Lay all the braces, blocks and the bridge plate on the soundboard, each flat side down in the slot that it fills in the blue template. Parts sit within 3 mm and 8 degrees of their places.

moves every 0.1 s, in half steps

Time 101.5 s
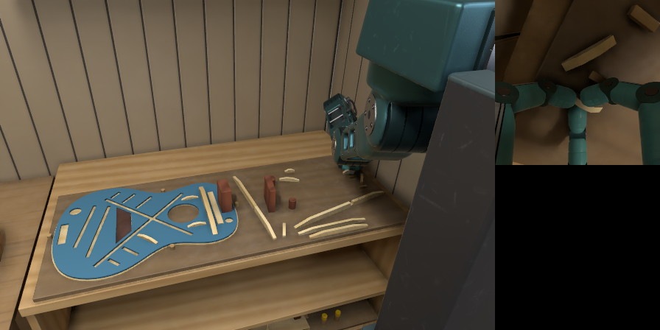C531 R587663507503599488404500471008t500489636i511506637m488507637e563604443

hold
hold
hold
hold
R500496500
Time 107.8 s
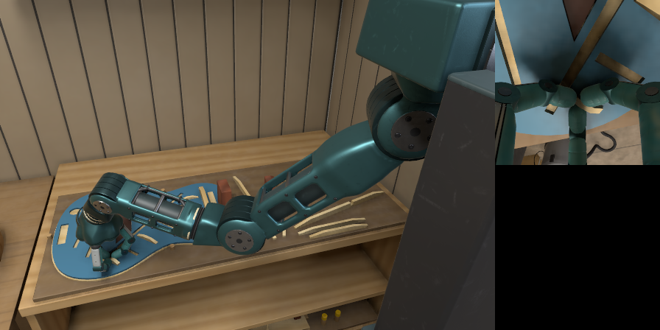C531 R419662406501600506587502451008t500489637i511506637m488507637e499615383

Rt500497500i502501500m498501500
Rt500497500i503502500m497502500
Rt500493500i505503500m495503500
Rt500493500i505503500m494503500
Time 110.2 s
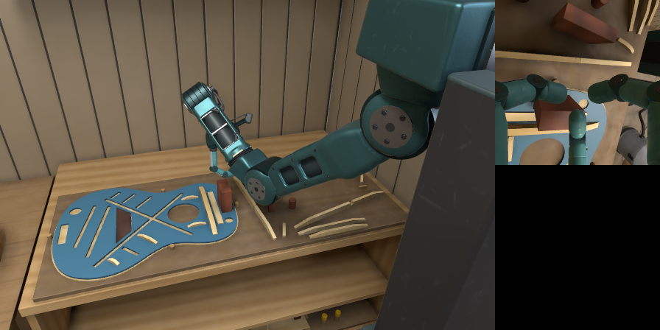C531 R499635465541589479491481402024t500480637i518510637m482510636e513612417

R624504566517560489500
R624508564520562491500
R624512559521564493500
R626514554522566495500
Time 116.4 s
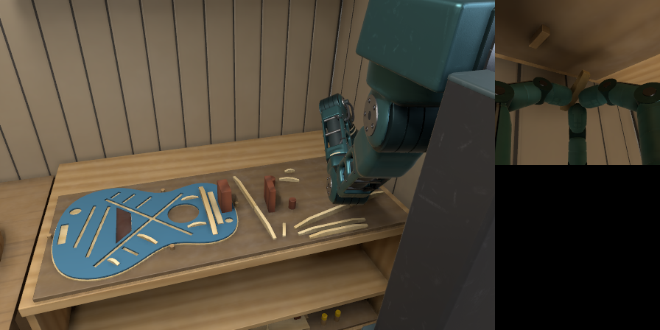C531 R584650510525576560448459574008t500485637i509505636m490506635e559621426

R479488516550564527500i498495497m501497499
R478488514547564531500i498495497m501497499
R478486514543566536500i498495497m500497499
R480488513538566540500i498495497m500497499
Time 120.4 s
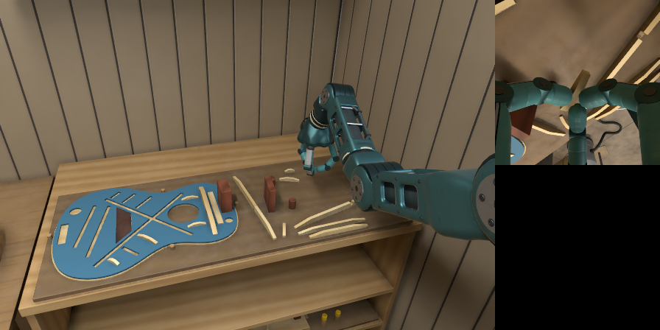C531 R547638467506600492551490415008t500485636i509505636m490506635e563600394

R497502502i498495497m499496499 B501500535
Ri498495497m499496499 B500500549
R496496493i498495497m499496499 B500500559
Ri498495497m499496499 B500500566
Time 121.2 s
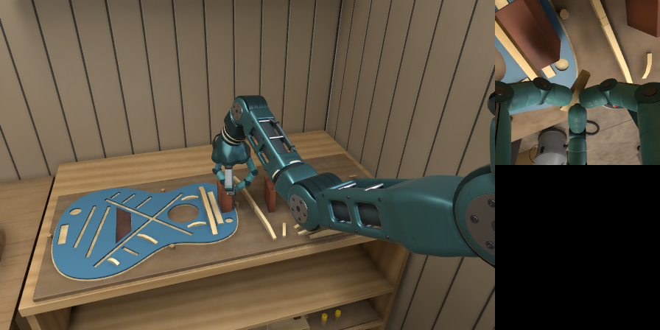C531 R489638442508599494579490439008t500485636i509505636m490506635e533599382

Ri498495497m500496499 B500500559
Ri498495497m500496499 B500500549
Ri498495497m500496499 B500500536
R504500503i498495497m500496499 B500500522
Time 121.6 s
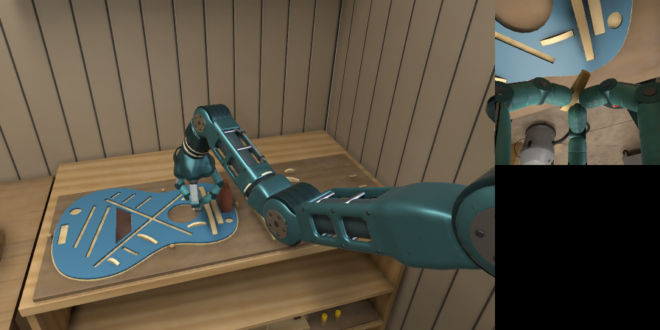C531 R471638428509600496586490450008t500485636i509505636m490506635e521599373

R504500503i498495497m500496499 B501500509
R504500503i498495497m500496499 B507500501
Ri498495497m500496499 B518500499
Ri498495497m500496499 B531500499
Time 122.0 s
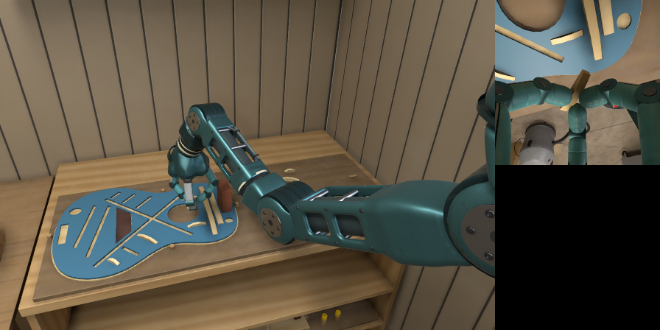C531 R468637430508600496587491451008t500485636i509505636m490506635e518600374

Ri498495497m500496499 B542500499
Ri498495497m500496499 B551500499
Ri498495497m500496499 B558500499
Ri498495497m500496499 B563500500
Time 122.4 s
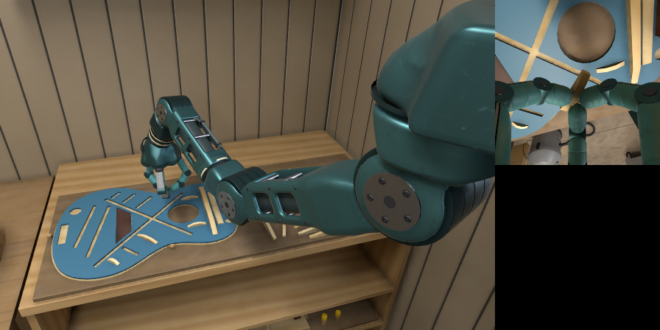C531 R448638443509600496587490451008t500485636i509505636m490506635e500600386

Ri498495497m500496499 B564500500
Ri498495497m500496499 B563500500
Ri498495497m500496499 B560500499
Ri498495497m500496499 B554500500
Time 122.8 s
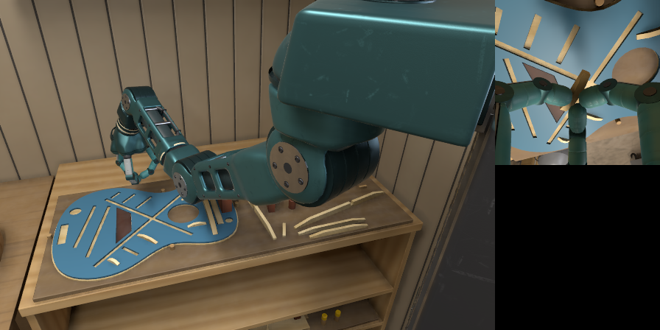C531 R427638457509599496587490451008t500485636i509505636m490506635e477599402

Ri498495497m500496499 B546500500
Ri498495497m500496499 B536500500
Ri498495497m500496499 B524500500
Ri498495497m500496499 B512500500
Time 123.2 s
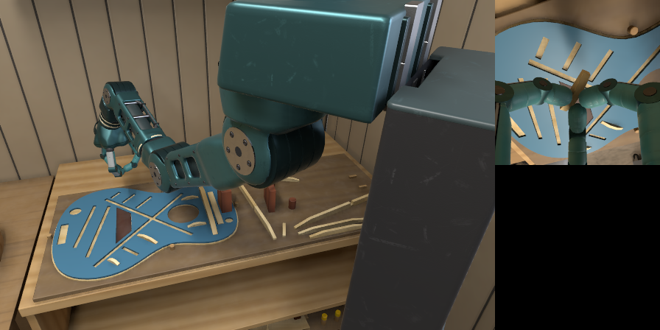C531 R413638467509599496586490451008t500485636i509505636m490506635e464599411

Ri498495497m500496499
Ri498495497m500496499
Ri498495497m500496499
Ri498495497m500496499
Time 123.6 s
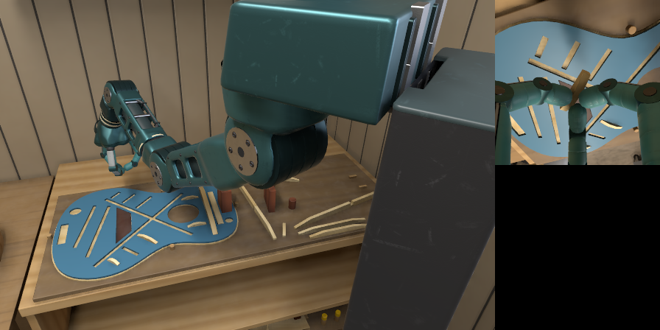C531 R414638466509600496587490451008t500485636i509505636m490506635e463599411

Ri498495497m500496499
Ri498495497m500496499
Ri498495497m500496499
Ri498495497m500496499
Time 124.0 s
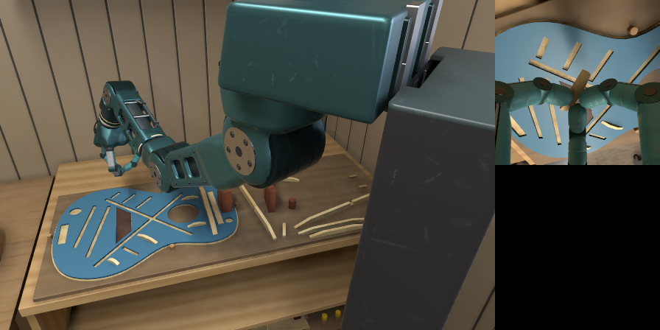C531 R414638466509600496587490451008t500485636i509505636m490506635e463599411

Ri498495497m500496499
Ri498495497m500496499
R498508501i498495497m500496499e500506500
R500522500i498495497m500496499e500522500
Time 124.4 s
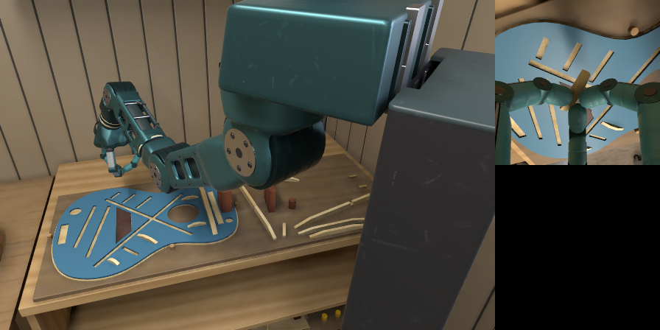C531 R413639466509600496587490451008t500485636i509505636m490506635e463600411

R502534499i498495497m500496499e500536500
R500536500i498495497m500496499e500538500
R500526500i498495497m500496499e500528500
R500510500i498495497m500496499
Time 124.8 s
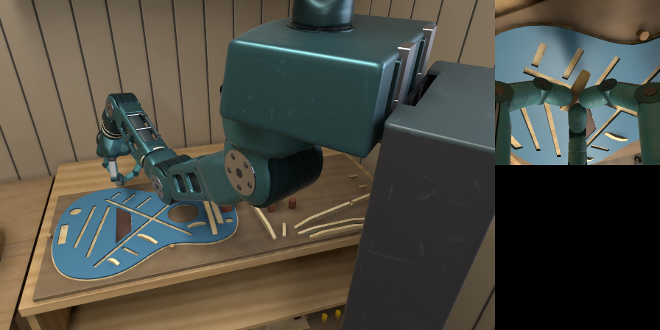C531 R414646466509600496587490451008t500485636i509505636m490506635e463607411

R500502500i498495498m500496499
Ri498495498m500496499
Ri498495497m500496499
Ri498495497m500496499
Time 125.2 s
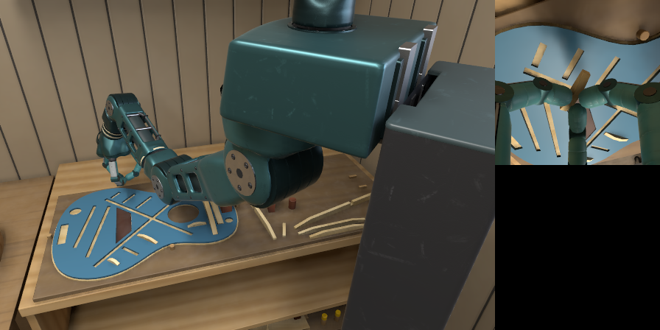C531 R414646466509600496587490451008t500485636i509505636m490506635e463607411

R500506500i498495497m500496499
R502530499i498495497m500496499
R503554498i498495497m500496499
R503560498i498495497m500496499
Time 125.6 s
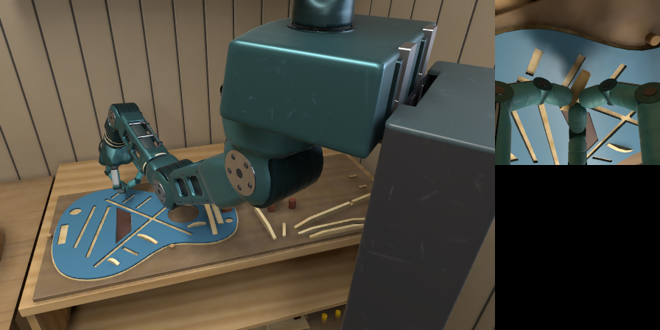C531 R414654466509599496586490451008t500485636i509505636m490506635e464609410

R502550499i498495497m500496499
R500528500i498495497m500496499
Ri498495497m500496499
Ri498495497m500496499
Ri498495497m500496499
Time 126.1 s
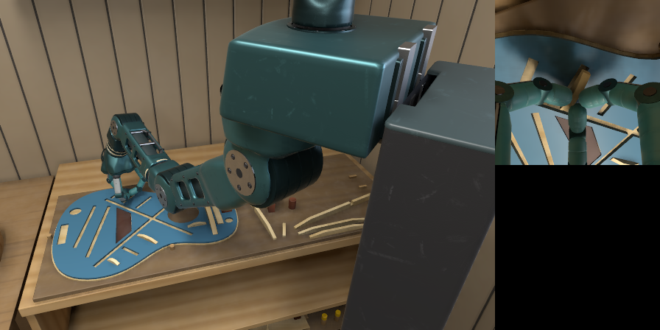C531 R414659466509600496587490451008t500485636i509505636m490506635e465611409

Ri498495497m500496499
R500500500498500497500i498495497m500496499
R500502500499500494500i498495497m500496499
R498504501i498495497m500496499
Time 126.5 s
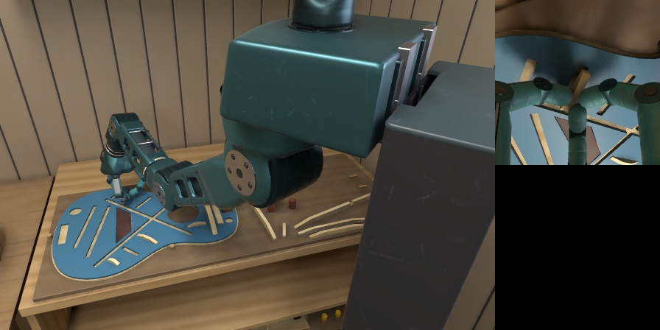C531 R414659466512599495586487451008t500485636i509505636m490506635e464610409

R498504501i498495497m500496499
R500506500i498495497m500496499
R502508499i498495498m500496499
R502508499i498495498m500496499
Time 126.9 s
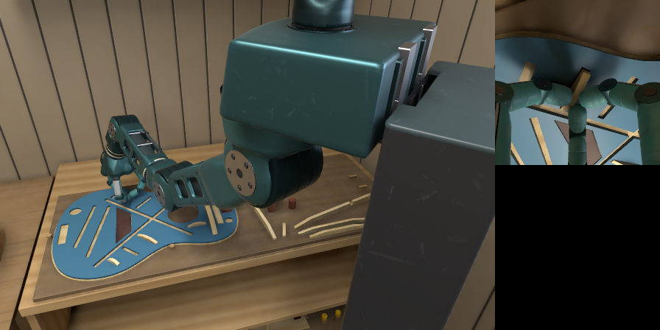C531 R414661466512599495586487451008t500485636i509505636m490506636e464610409

R500506500i498495497m500496499
Ri498495497m500496499
Ri498495497m500496499
Ri498495497m500496499
Ri498495497m500496499
Rt500505496i498496498m500497499
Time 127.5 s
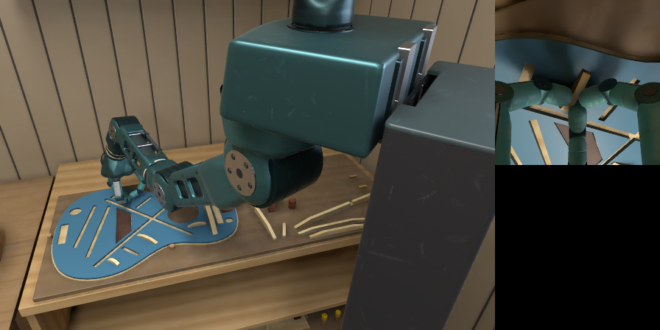C531 R414661466512599495586488451008t500485636i509505636m490506636e464610409

Rt500502499i499499500m500499500
Rt500499500i501500500m499500500
Rt500498500i502501500m498501500
Rt500498500i502501500m498501500
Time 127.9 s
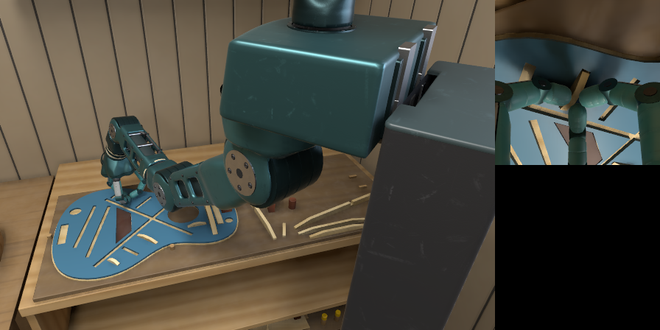C531 R414661466512599495586488451010t500484636i510506636m489506636e464610409

Rt500497500i503502500m497502500
Rt500493500i508505500m493504500
Rt500495500
Rt500498500m495503501
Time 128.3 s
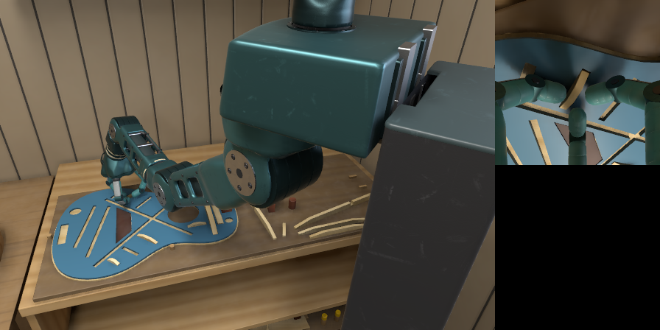C531 R414661466512599495586488451021t500479636i515509636m485509636e464610409

hold
R501498502
R506486503500502500500
R520476507500504500500
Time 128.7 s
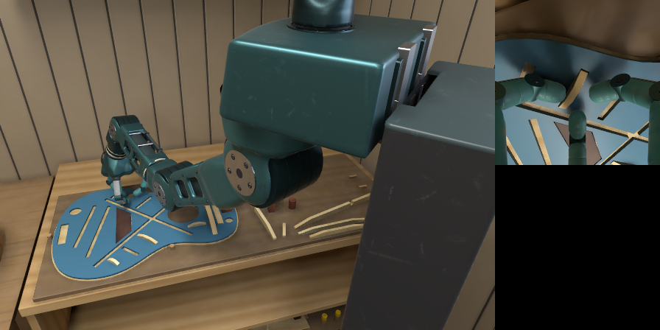C531 R415660466512599495586488450027t500478636i519511636m481511636e464610409

R553474517500510500500
R586478528501516502500
R614482537501522502500
R632482544502526503500
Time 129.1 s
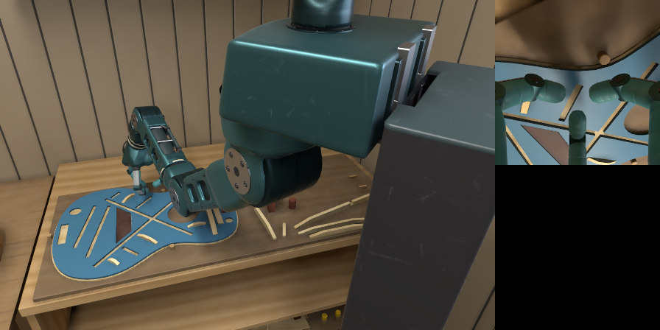C531 R432655472510599495580489441027t500478636i519511636m481511636e473616411

R640484546502528503500
R644486546501528502500
R642488545501526502500
R640490546501526502500
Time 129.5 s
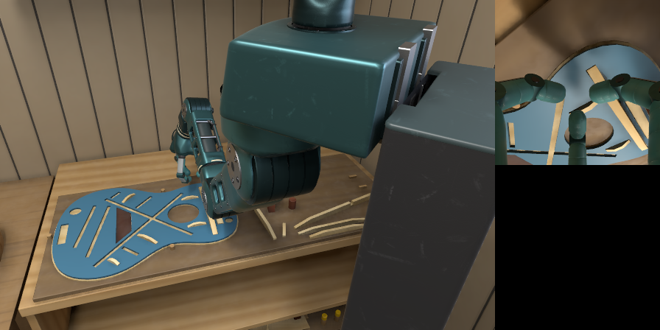C531 R463652482505600495566493425027t500478636i519511636m481511636e489620414

R640490546503528501500
R643488547504528503500
R640490546504528503500
R643492547503528501500
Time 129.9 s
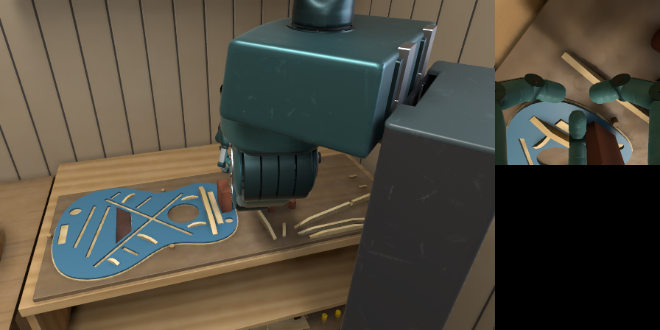C531 R494650492502600496549496413027t500478636i519511636m481511636e505618419

R640494546504526500500
R640496546505526502500
R628500541505526502500
R610502537504522500500
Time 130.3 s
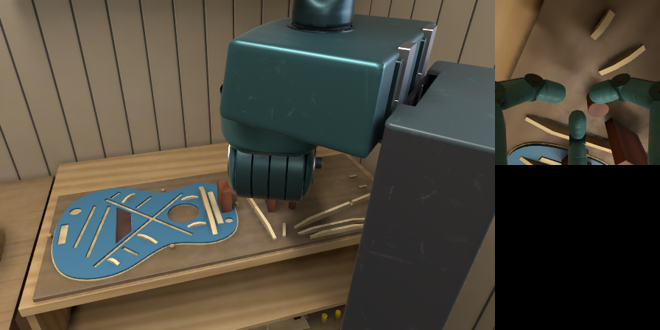C531 R524649502500600498531499405027t500478636i519511636m481511636e519611423

R582508528502516499500
R551510518502510499500
R523506508
hold
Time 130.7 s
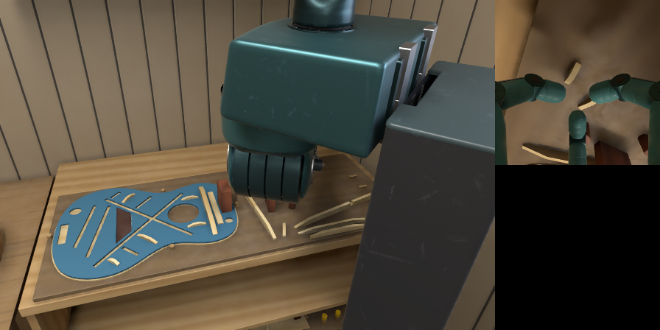C531 R536651506500600499523499403027t500478636i519511636m481511636e526606426

R498500501502500499500
hold
hold
R500508500
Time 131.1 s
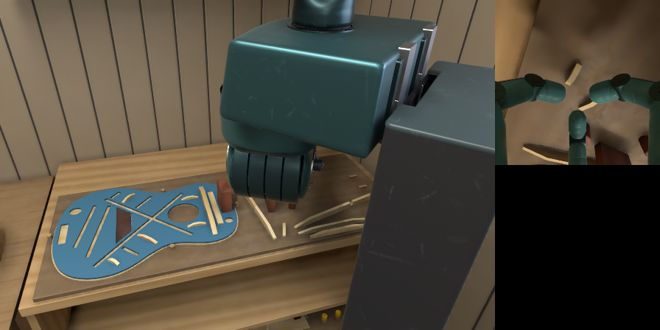C531 R536651506500600500522500403027t500478636i519511636m481511636e525606426

R498518501
R498528501
R498536501
R500540500
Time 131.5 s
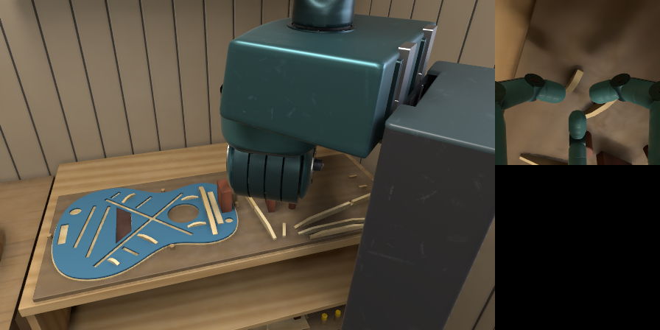C531 R536656506500600500523500403027t500478636i519511636m481511636e525607425

R502536499
R501528497
R499518498
R500508500
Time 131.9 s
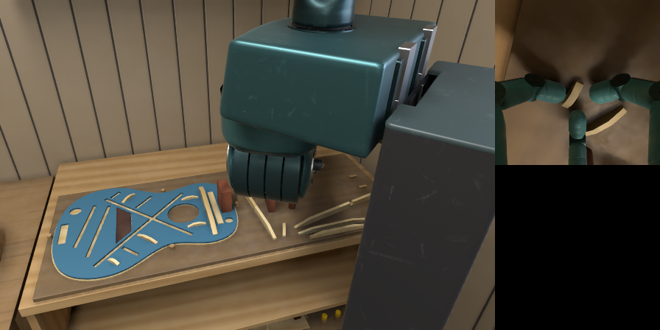C531 R536663506500600500522500403027t500478636i519511636m481511636e525608425

hold
hold
Rt500506500i496498500m504498500
hold
Rt500505500i496498500m504497500
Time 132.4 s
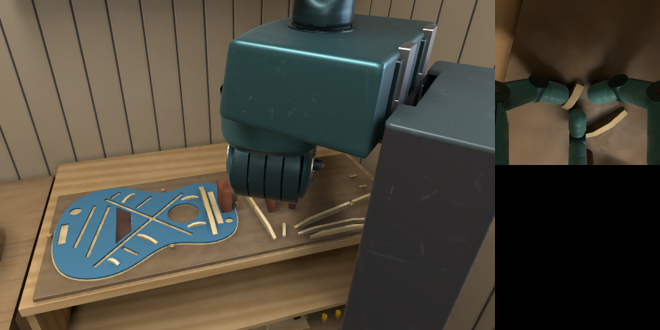C531 R536663506500600500523500403020t500483637i516509636m484509637e525608425

Rt500504500i496498500m504497500
Rt500504500i496498500m504497500
Rt500504500i496498500m505497500
Rt500499500i496498500m501500500
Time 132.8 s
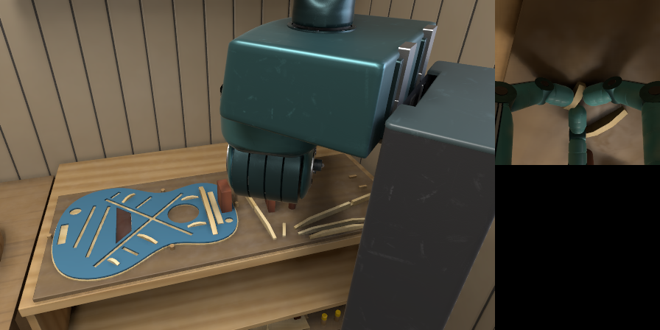C531 R536663506500600500523500403012t500486637i513508637m487507637e525608425

Ri495497499
Rt500502498i498499498m503498497
Rt500506497i497498497m506497496
R498496501t500507496i496497496m508495495
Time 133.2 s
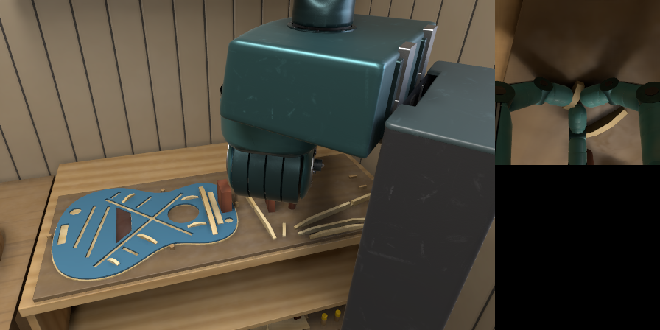C531 R536663506500600500523500403010t500486637i511506636m489506636e525608425

R500488500i495497496m506496496
R500476500m506496496
R500466500m505496496
R499470498i496497496m505496496
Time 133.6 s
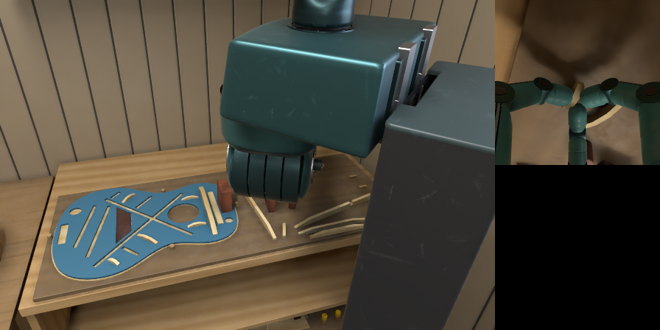C531 R536658506500600500523500403009t500485637i510506636m490506636e525607425

hold
Ri496497497m505496497
R500500500i496497497m504496497
Ri496496497m504496497
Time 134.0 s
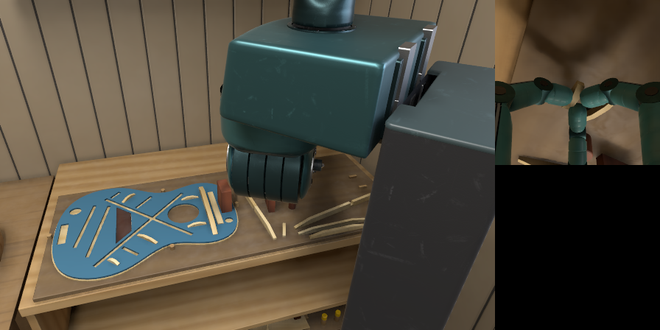C531 R536656506500600500523500403009t500485637i510506636m490506636e525607425

Ri496496496m504496496
R495500498i496496496m504495496
R476494493500496500500i496496496m504495496
R451488486500490500500i497496496m504495496
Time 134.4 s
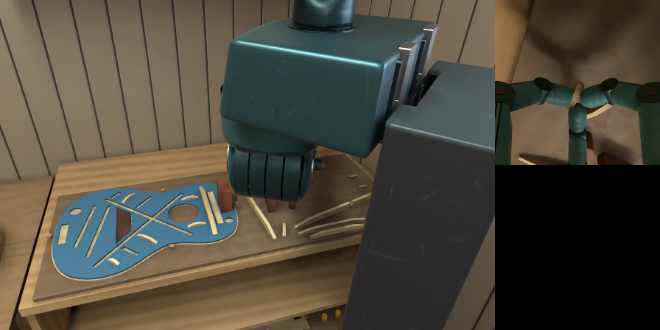C531 R535656506500600500523500403009t500485637i510506636m490506636e524608424

R419486478498486501500i497496497m504495497
R395490471497482499500i497496497m504495497
R376492466497478499500t500507495i497496497m503495497
R368496464497476499500i497496497m503495497
